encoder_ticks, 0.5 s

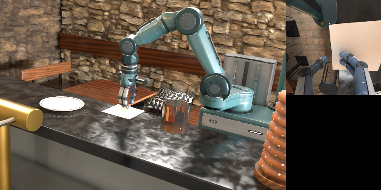R joints 16 62 22 104 -7 55 -74, 241 -355 16, -10 0 -100, 100 -1 -10, 28, tips 0 -22 122, 10 21 123, -10 21 123. Torso joints 889. Camera 1353 292 435, -85 -45 -28, -49 87 9
2232,2750,2296,3231,1971,2678,1210,28,0,-22,122,10,21,123,-10,21,123,889

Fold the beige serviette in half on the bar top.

2278,2803,2261,3288,2128,2640,1019,29,0,-22,122,10,22,123,-10,21,123,889
